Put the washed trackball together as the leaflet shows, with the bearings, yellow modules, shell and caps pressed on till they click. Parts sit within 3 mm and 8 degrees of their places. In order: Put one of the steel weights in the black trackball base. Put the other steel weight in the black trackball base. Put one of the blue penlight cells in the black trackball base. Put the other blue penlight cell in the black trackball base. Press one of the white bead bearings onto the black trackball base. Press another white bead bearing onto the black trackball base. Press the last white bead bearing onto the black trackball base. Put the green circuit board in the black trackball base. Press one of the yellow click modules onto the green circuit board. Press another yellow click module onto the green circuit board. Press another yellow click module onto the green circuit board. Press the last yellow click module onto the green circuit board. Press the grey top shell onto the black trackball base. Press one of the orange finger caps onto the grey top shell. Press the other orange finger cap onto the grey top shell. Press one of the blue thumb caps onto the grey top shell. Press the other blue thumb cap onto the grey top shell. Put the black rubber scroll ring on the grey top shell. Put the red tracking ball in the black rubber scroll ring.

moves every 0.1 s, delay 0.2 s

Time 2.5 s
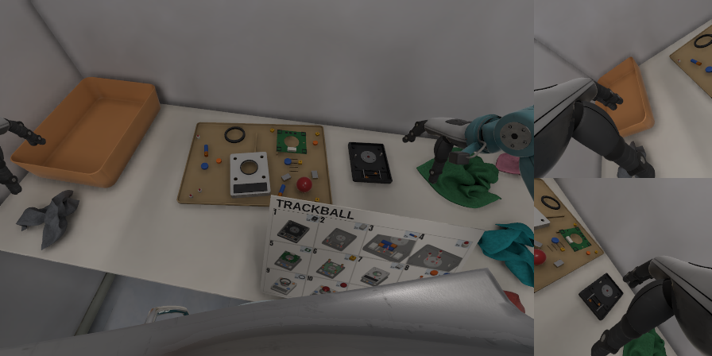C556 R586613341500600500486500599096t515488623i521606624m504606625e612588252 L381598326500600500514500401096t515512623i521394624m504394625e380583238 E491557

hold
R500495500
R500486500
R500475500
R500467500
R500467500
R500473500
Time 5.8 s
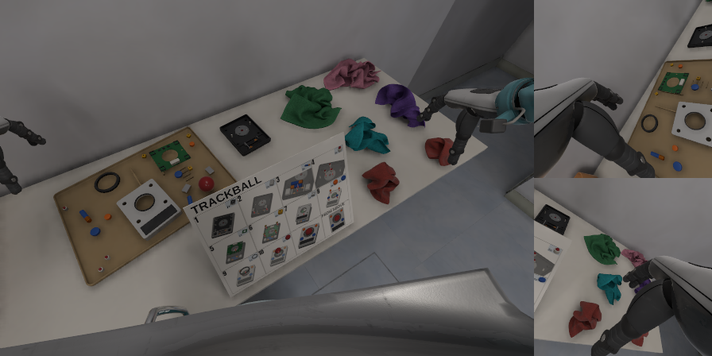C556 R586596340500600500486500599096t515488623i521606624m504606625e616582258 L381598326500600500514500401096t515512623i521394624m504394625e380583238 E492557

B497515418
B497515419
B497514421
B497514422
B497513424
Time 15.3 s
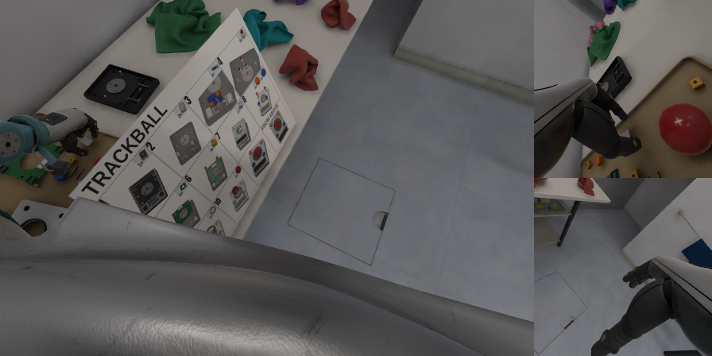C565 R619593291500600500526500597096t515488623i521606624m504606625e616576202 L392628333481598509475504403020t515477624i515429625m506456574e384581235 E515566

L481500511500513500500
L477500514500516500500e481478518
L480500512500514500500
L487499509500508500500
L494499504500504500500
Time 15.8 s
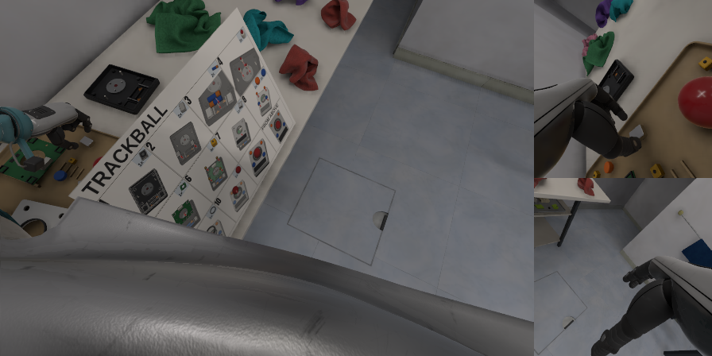C565 R619593291500600500526500597096t515488623i521606624m504606625e616576202 L383628338483598512455503411020t515477624i515429625m506456574e375571242 E515566

hold
hold
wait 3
L501501500
hold
hold
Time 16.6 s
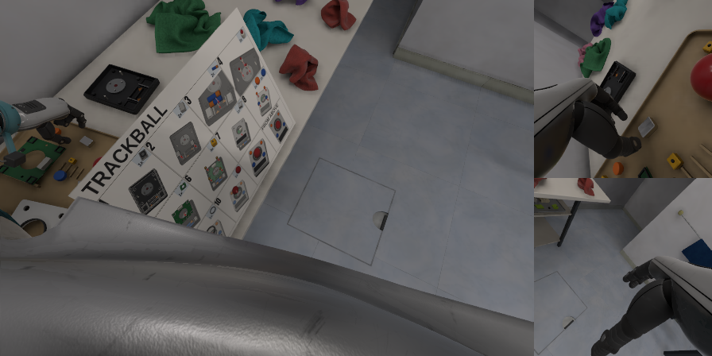C565 R619593291500600500526500597096t515488623i521606624m504606625e616576202 L381628340484598513450503413020t515477624i515429625m506456574e375570243 E515566

Lt500499500
L500501499
L499504499t500491498i501507499m500500499
L499505499t500498500i500502500m500501500
L500505500t500495499i500504499
L500506500t501487497i501512497m500500498
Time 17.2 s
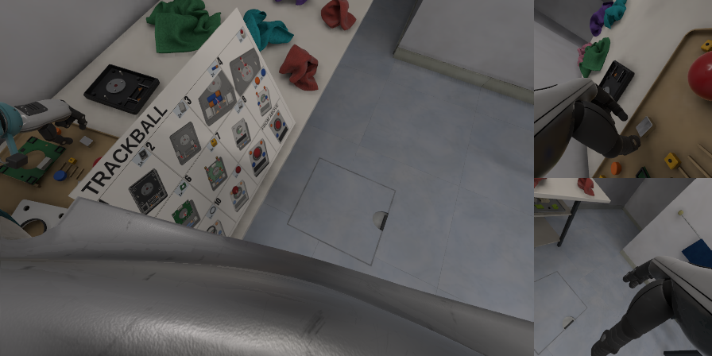C565 R619593291500600500526500597096t515488623i521606624m504606625e616576202 L381629340484598513450504413012t515472624i516433625m506456574e375571243 E515566

L500506500t500499500i500501500m500499500
L500505500t501494499i501506499m500500498
L500505500t499509502i499493502m500500502
L500505500
L500505500
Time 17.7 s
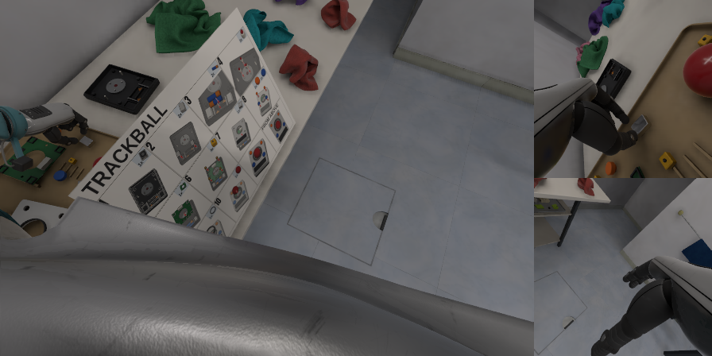C565 R619593291500600500526500597096t515488623i521606624m504606625e616576202 L381632339484598513450503413005t516467623i516438624m506457573e375572244 E515566

L500505500
L500505500
L500505500
L500505500
L500505500
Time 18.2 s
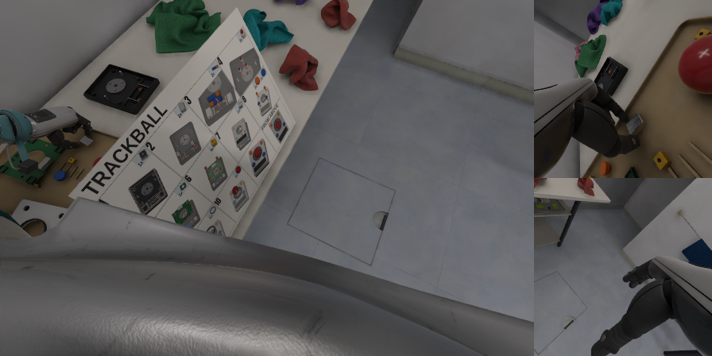C565 R619593291500600500526500597096t515488623i521606624m504606625e616576202 L381635340484598513450503413014t515474624i515432625m506456575e376573244 E515566

L500505500
L500500500
Lt501500500
hold
hold
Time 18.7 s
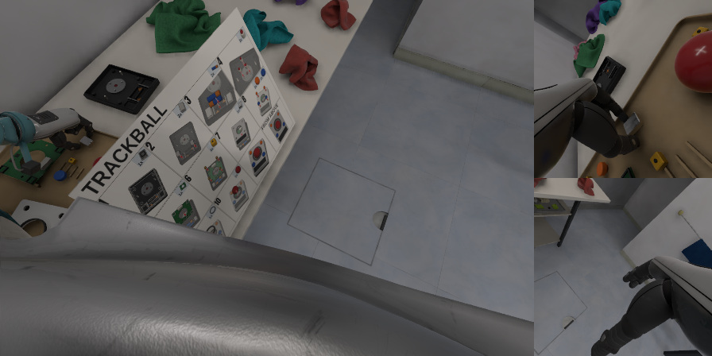C565 R619593290500600500526500597096t515488623i521606624m504606625e616576202 L381635340484598513450503413015t515474624i515432625m506456575e376573244 E515566

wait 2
L500500499
L500499499t500498500i500502500
Lt500496500i500504500
Lt500496500i500504500
Lt500496500i500504500
Lt500496500i500504500
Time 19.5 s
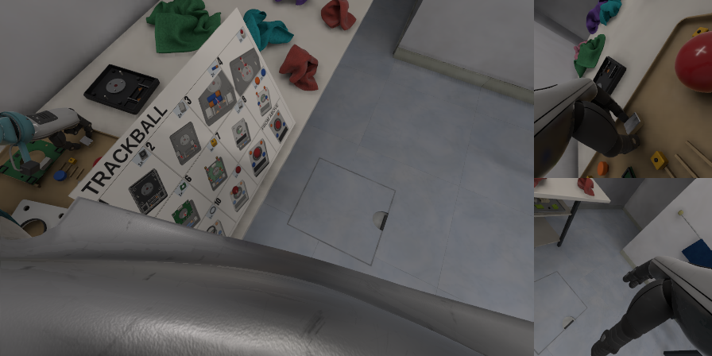C565 R619593291500600500526500597096t515488623i521606624m504606625e616576202 L381635339484598513450503413011t515472624i515434625m506457575e376573244 E515566

Li500505500
Lt500498499i500503499
Lt501492497i502509497m500500497
Lt501485495i502514495
Lt501484495i502515495m500500497
